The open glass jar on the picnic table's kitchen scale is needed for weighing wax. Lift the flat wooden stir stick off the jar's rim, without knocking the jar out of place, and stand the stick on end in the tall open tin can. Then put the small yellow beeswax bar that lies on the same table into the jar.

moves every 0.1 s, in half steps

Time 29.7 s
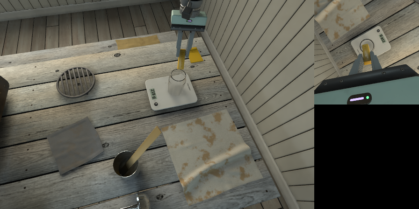C562 R530630368500597477400501504024e501512391

R500502487527488500500e492492433
R498502486525486499500e491498439
R498500487523486499500e493498440
R496500491522484500500e499496441
R494502490521484502500e507500443
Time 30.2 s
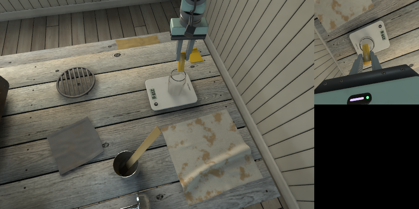C562 R529630365501600499400501491024e499511375

R494502490520484501500e506504449
R496502491517486502500e505506464
R497502494514488503500e506508476
R498504495511490501500
R496506498508492502500e502510492
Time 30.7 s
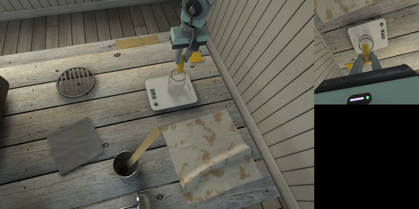C562 R528631363498599513402501479024e501512365

R498502499506494501500
R500500500
hold
hold
hold
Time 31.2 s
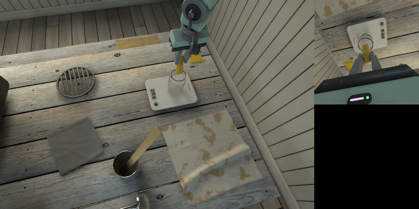C562 R528631363497599516403501477024e502514365

hold
hold
R501500498
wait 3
R500502500e496508512
R500508500e495516518
R497514501e498522517
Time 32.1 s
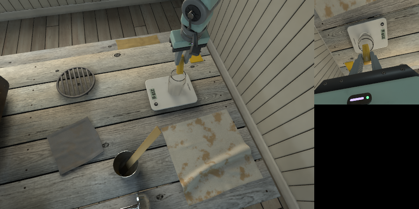C562 R528632362498599516403502477024e501515366

R497520501497500501500e501522516
R498526499e504524509
R500528496496500498500
R501532494496500498500
R501536494496500498500
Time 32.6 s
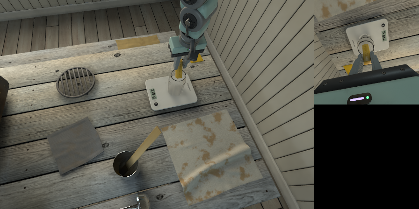C562 R528639362497599514403501477024e502522369

R502536492496500498500
R501530494496500498500
R502522496496500498500
R500518500496500498500
R498514499
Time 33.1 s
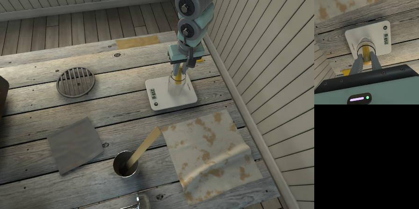C562 R528647361498599511403501476024e503528370

R498510499
R500506500
R500502500
hold
hold
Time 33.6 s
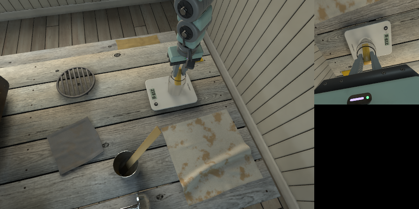C562 R528648360499599511403501477024e503530370

R500502500
R500506500
R500510500
R502510501
R502510501
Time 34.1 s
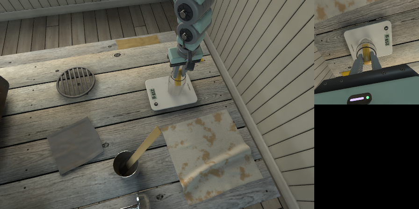C562 R528650360498599511403501477024e503532370

R502510501
R502512501
R500512500
R498512499
R498512499
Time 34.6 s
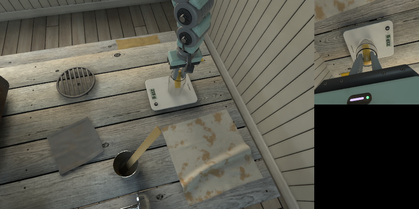C562 R529653361498599511403501477024e503535370

R500510500
R498510499
R500508500
R502506501
R504504502
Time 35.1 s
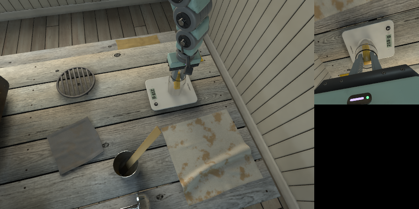C562 R528656361498599511403501477024e503537370

hold
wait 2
R500500500500500500515
R500500500500500500503
hold
hold
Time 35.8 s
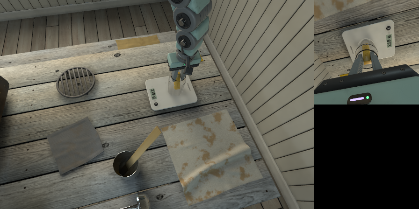C562 R528656361499599511403501477029e503538371

hold
hold
hold
hold
R498496499
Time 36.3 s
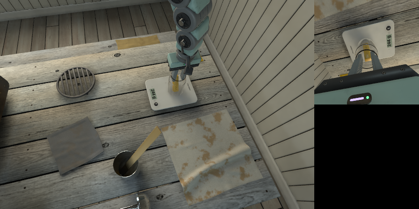C562 R528656361499599511403501477027e503538371

R498492499
R500486500
R498484499
R499482497
R499478497
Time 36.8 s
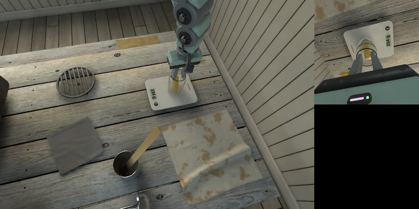C562 R529652360499599511403502477027e503534370

R500474500
R501470498
R502462496e494468503
R501456494499500502518
R503450490
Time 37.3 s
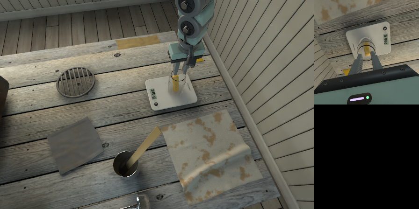C562 R528643360499599511403501477027e502525370

R509444482500500500538
R507442477
R503442472499500502540
R506444471499500502540
R508452472501500503540
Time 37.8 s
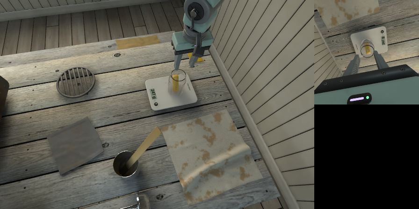C562 R530628354499599511403502477051e499514367

R507462474501500503539
R506466476
R506474480
R506484485
R503492495500500500500
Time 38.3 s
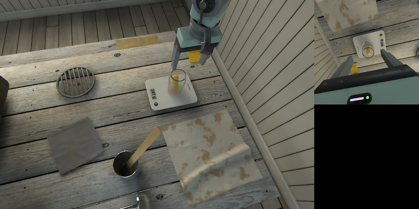C562 R532620348498599511403501477090e500509364

hold
hold
hold
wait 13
R500502500
hold
